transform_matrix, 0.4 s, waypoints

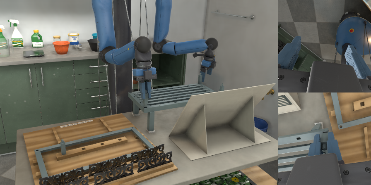R 496 -204 1039, 22 -4 -98, -17 -99 0, 15. L 267 408 968, -21 15 -97, 34 -92 -21, 94. Base. Camera 1412 -826 1492, -78 50 -37, 53 85 2
right matrix: 0.961 -0.170 0.217 0.496 -0.165 -0.985 -0.039 -0.204 0.220 0.001 -0.975 1.039; gripper: 0.015
left matrix: 0.919 0.336 -0.205 0.267 0.368 -0.918 0.145 0.408 -0.140 -0.209 -0.968 0.968; gripper: 0.094
base: 0.000 0.000 0.000

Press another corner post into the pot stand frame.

right matrix: 0.962 -0.170 0.214 0.496 -0.165 -0.985 -0.040 -0.204 0.218 0.003 -0.976 1.032; gripper: 0.000
